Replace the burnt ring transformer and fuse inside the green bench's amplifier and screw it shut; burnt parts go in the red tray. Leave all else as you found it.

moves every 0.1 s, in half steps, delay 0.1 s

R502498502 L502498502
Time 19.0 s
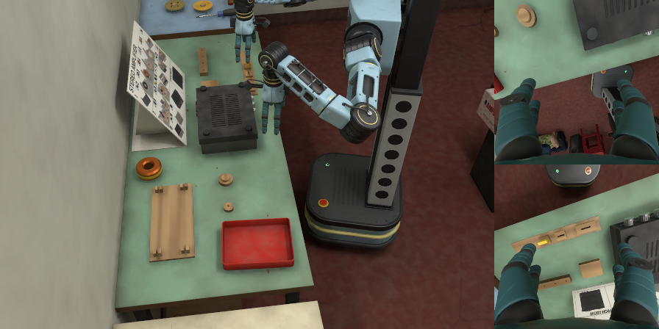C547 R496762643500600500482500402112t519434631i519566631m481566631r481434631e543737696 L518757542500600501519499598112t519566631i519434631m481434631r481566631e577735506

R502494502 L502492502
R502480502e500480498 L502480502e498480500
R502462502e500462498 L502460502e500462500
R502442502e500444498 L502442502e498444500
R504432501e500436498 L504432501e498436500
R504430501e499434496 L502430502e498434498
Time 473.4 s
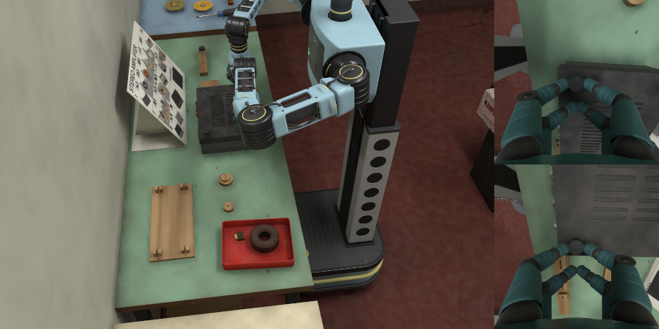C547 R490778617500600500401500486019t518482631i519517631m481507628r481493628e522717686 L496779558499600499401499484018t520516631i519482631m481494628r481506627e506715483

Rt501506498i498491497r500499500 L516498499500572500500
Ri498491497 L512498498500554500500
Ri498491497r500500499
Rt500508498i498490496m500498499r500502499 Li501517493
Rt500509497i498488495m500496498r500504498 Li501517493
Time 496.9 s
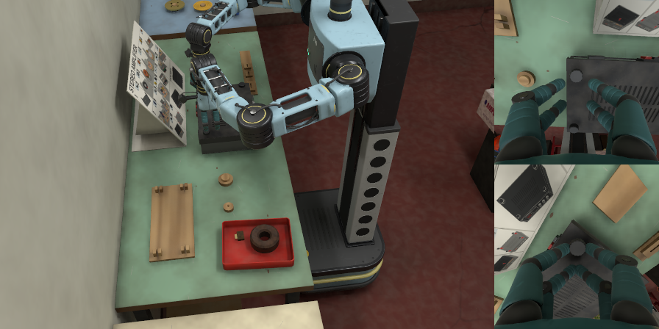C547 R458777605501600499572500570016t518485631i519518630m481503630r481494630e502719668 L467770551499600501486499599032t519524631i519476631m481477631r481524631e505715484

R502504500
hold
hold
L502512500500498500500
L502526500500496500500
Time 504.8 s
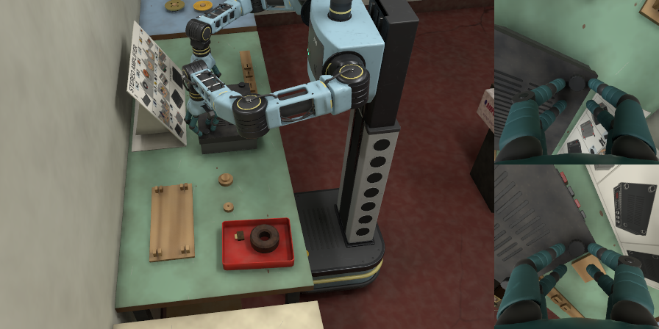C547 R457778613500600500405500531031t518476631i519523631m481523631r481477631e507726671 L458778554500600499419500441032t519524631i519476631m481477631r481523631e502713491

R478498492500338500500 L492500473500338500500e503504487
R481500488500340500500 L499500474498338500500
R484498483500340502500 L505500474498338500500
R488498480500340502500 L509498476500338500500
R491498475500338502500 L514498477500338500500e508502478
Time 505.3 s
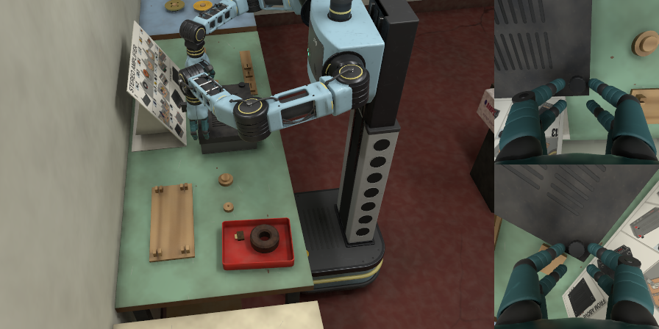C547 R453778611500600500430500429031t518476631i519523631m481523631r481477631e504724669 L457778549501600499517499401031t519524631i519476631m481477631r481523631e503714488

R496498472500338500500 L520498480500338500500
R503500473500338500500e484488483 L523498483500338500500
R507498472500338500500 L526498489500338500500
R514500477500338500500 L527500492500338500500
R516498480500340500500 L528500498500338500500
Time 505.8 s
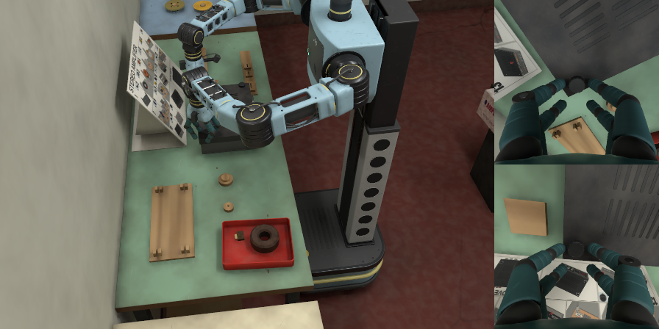C547 R452778607500600500532500405031t518476631i519523631m481523631r481477631e501723666 L461778545501600501596499471031t519524631i519476631m481477631r481523631e505714484

R521498483500340500500 L527500505500338500500e505510493
R524498487500340500500 L525500511500338500500e502510500
R527498492500338500500 L520500516500338500500e499510506
R528498498500338500500 L516500519500338500500e497514513
R527498505500338500500 L513500522500338500500e495510515
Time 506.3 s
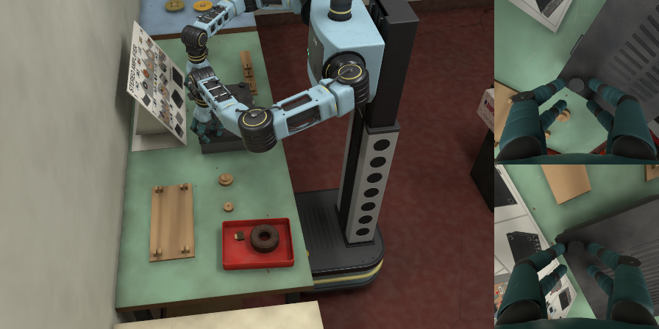C547 R455778605500600500597500475031t518476631i519523631m481523631r481477631e500721666 L465778546500600501576499565031t519524631i519476631m481477631r481523631e506717482

R526498507500348500500 L508500521500346500500
R520498506500388500500 L505500515500386500500
R511498504500436500500 L504500509500434500500
L503498504
hold
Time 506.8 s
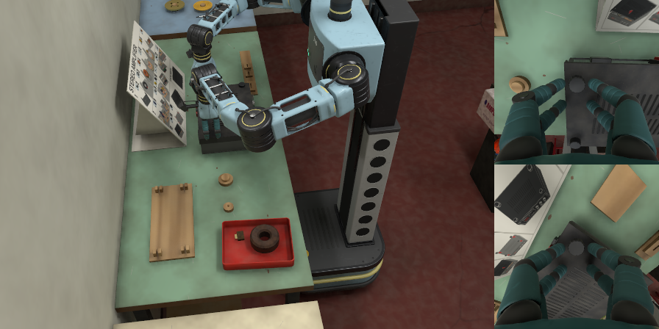C547 R458778606500600500573500569031t518476631i519523631m481523631r481477631e502720668 L467779551499600501485499599031t519524631i519476631m481477631r481523631e505719484

hold
hold
Rt500505500i500495500m500495500r500505500 L502498500500502500500t499495500i500505500m500505500r500494500
R502500502500502500500
R502500502500504500500t500505500i500495500m500495500r500505500 L502498502500504500500i500505500m500505500
Rt500502500i500498500m500498500r500502500 L504498501t500496500i500505500m500504500r500496500
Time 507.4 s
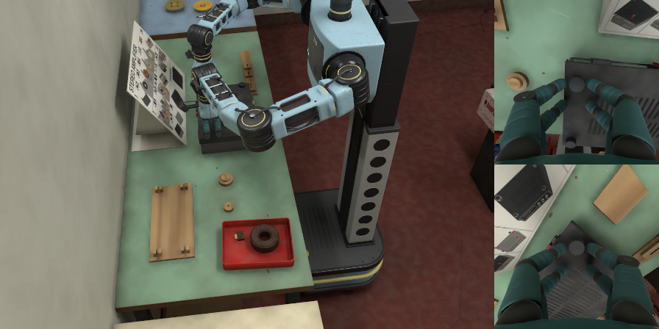C547 R458778606500600500570500571027t518479631i519522631m481521631r481479631e502720668 L467778551499600501481499598027t519522631i519478631m481478631r481521631e505719485

R502500500500504500500t500503499i500495498m500495498r500506498 L504498501500504500500t500497499i500505498m500505498r500495498
R502498500500504500500t500506498i500490497m500490497r500510497 L504498499500504500500t500494498i500510497m500509497r500490497
R500498498500510500500t500504499i500493498m500494498r500506498 L504498497500508500500t500493497i500514495m500512495r500488495
R500498498500516500500t500505499m500496499r500504499 L502496498500516500500i500513495
R497498496500530500500i500493498 L503496495500530502500t500492497i500514495r500493497
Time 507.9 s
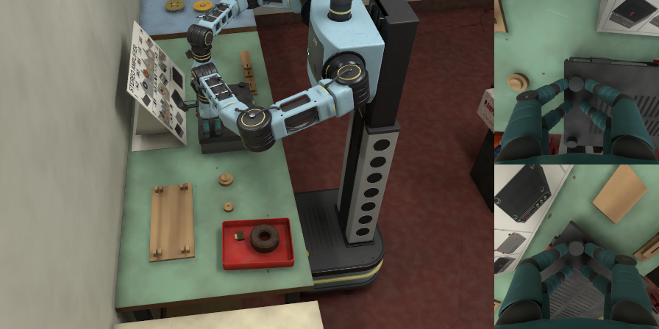C547 R458778606500600500572500569020t518482631i519518631m481512629r481488629e502720668 L467778551500600501484499599019t518517630i519482631m481489629r481510629e505719485

R495498495500550500500m500499500 L500496492500550502500t500492498m500503499
R489498494500584500500m500498500r500501500e491502487 L499496486500584502500r500497499
R484500493500616502500r500502499e491502487 L496496482500616500500
R479500496500638502500t500506498i500491497m500498499r500503499e491502487 L494496479500640500500
R478500500500648500500t500507497i500489496m500497498r500504498 L488498480500652500500
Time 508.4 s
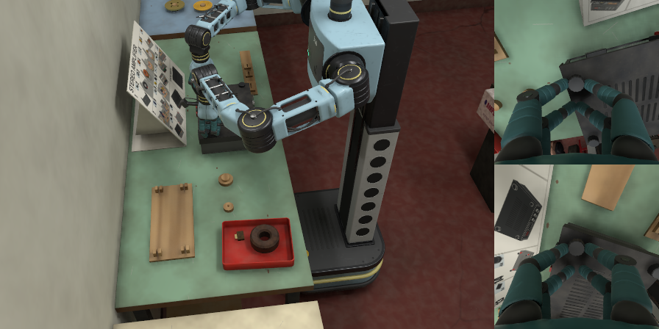C547 R457778605501600500594500535020t518482631i519518631m481510629r481490629e501720667 L467778549500600501525499597019t518517631i519482631m481493627r481506627e506718483

R478498504500654500500t500508497i500488496m500496498r500504498 L484498483500656500500
R482498510500654500500i500487495m500496498r500504498 L481498488500656500500e496486503
R485498515500656500500 L478498494500656500500e495486507
R488500519500656500500i500488496 L477498499500656500500e493488514
R492500522500656500500 L476498505500656500500e491490518
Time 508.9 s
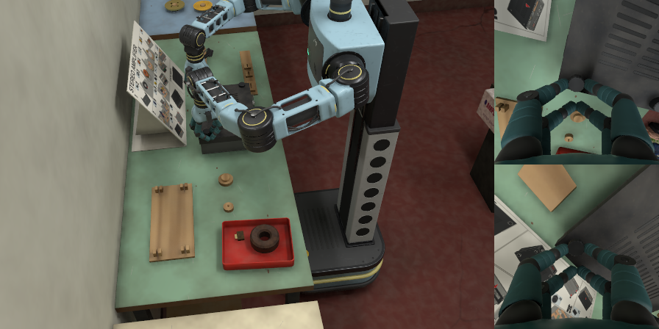C547 R453778605500600500584500446019t518482631i519517630m481507627r481493627e500722665 L464778545501600501593499537019t518517631i519482631m481493627r481506627e506715482

R495500526500654500500 L477498509502656500500e492496520
R501498526500654500500 L480498514502658500500e490492522
R505498525500654500500 L486498519502658502500
R513498524500656500500 L488498523500658502500
R517498523500656500500e513506514 L493496526500656502500
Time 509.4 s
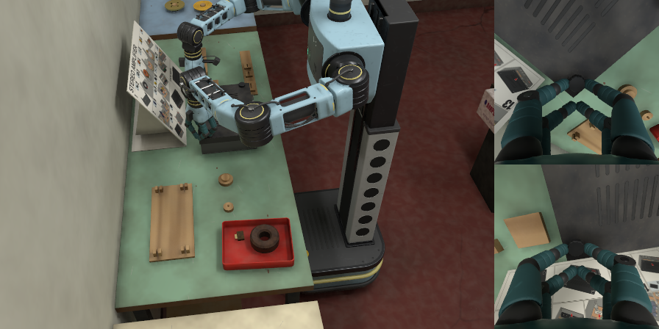C547 R451778609500600500483500401019t518482631i519517631m481507627r481493627e502724667 L458778546502600500570499429019t518518631i519482631m481493627r481506627e504714486

R522498518500656500500e515504515 L499498527500656500500
R524498516500654500500e515504515 L506498527500656500500
R526498509500654500500 L510498527500656500500
R529498504500654500500 L515498523500656500500
R528498498500654500500 L519498521500656500500e497498513
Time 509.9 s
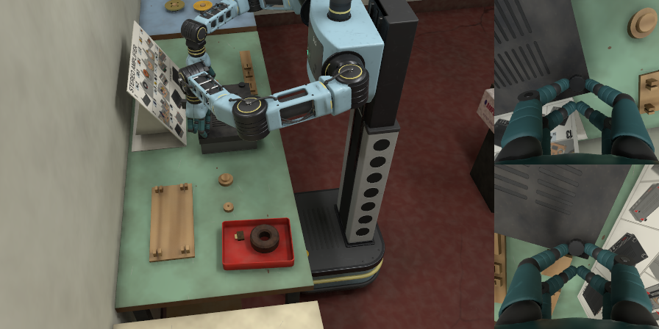C547 R454778613500600500406500467019t518482630i519517631m481507627r481493627e505725671 L457778551501600499471499404019t518518631i519483631m481493627r481506627e503713490

R529498492500656500500 L524498518500656500500e499494504
R526498487500656500500 L527498511502656500500e500492498
R523498483500656500500 L528498507502656500500e501492494
R518498478500654500500 L529498500500656500500
R514498477500654500500e495514485 L528498496500656500500
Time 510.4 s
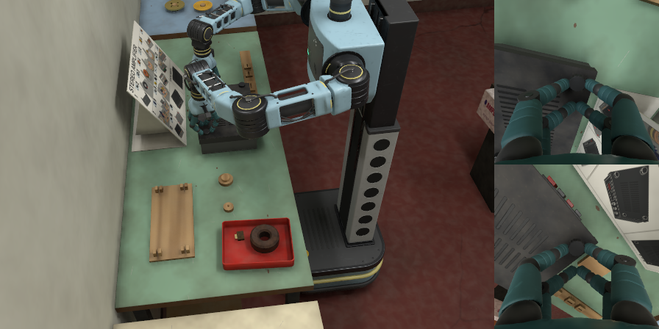C547 R458778612500600500425500566019t518482630i519517631m481507627r481493627e507728672 L460778555499600499402499479019t518518631i519483631m481493627r481506627e502712491

R509498474500654500500e492514483 L525498491500656500500t500491497i500512496
R505500476500648500500i499488496 L522498487500648500500
R502500481500608500500i499488496 L516498489500610500500
R500500490500564500500i499488496
Ri499488496 Lt500492497i500512496m500502500r500498500
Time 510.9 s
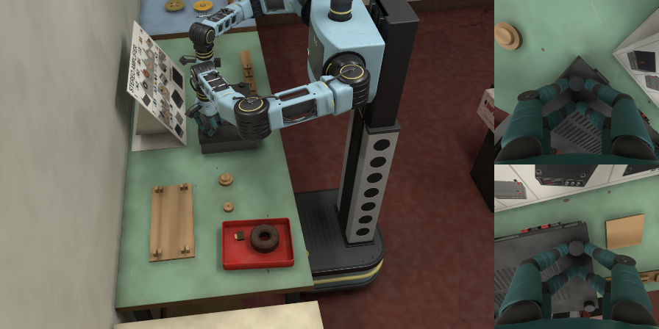C547 R460779608500600500514500599019t518482630i519517631m481507627r481493627e506731669 L465778554499600500430499572019t518517631i519483631m481493627r481506627e503711487

Ri499487496 Li500511496m500501500r500499500
Ri498488496
Ri498488496 Lt500493498r500499500
Rt501506499i499491497m500499500r500501500 Lt500495499i500508498m500501500r500499500
R502498500500498500500t500502500i500497499 Lt500498499i500503499m500501500r500499500
R502498500500496500500t500499500i500501500m500501500r500499500 L502498500500498500500t500501500i500499500m500499500r500501500
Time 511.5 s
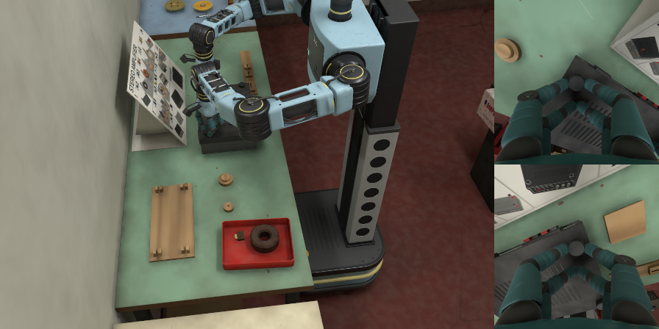C547 R459779608500600500526500597019t518482631i519517631m481507627r481493627e506731668 L466778553499600500439499579019t519517631i519482631m481492628r481507628e503711487

R502498500500494500500t500497500i500503500m500503500r500497500 L500500500500494500500t500503500i500497500m500497500r500503500
R502498502500484500500t500495499i500505500m500505500r500495500 L500500500500484500500t500505500i500495500m500495500r500505500
R504498507500444500500 L495500505500444500500t500506500i500494500m500489502r500512502
R503498516500398500500t500499500m500507501r500492501 L489498508500398500500t500503500i500497499m500489502r500512502
R500498520500364500500t500500501m500509502r500491502 L484498509500364500500m500490502r500511502e494500520
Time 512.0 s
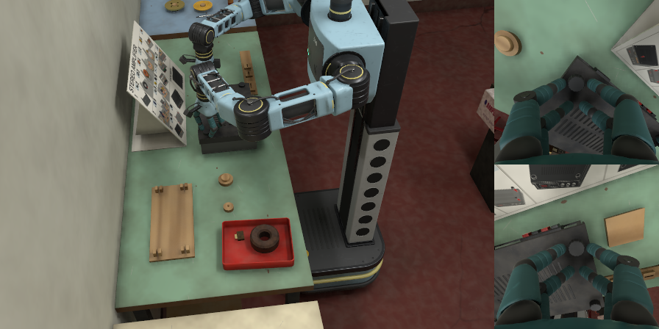C547 R459778608500600500510500600029t518477630i519522631m481512628r481489627e506731669 L465778554499600500427499568031t519523631i519476632m481486629r481514629e503712487

R494498522498348500500t500500501m500509503r500491503 L479498508500346500500m500493502
R488498519498342500500m500507502r500493502 L476498503500340500500r500504501
R485500517500340500500m500505502r500495502 L477498497500338500500
R480498512500338500500t500499500e492480502 L478498490500338500500
R477498509500338500500r500498501 L479500486498338500500e499506506
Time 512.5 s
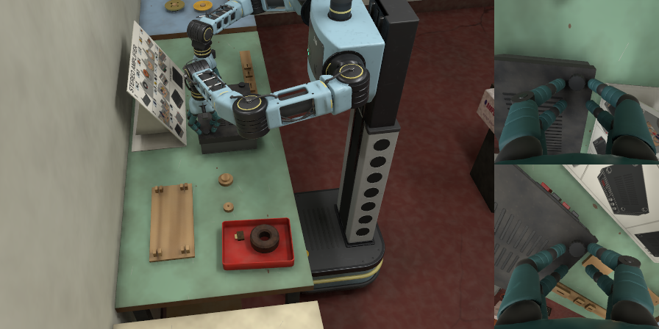C547 R458778612500600500419500559030t518477631i519523631m481522631r481478630e507728671 L460778555500600499404500471031t519523631i519476631m481477631r481523631e502713491

R476498505500338500500 L482500481498338500500r500501500
R477498499500340500500m500501500r500499500 L487500478500338500500e501502496
R478498492500340502500 L493498475500338502500e503500487
R481498488500340500500 L498498472500338502500e506502480
R484496483500338500500 L507500472500338500500e508506478
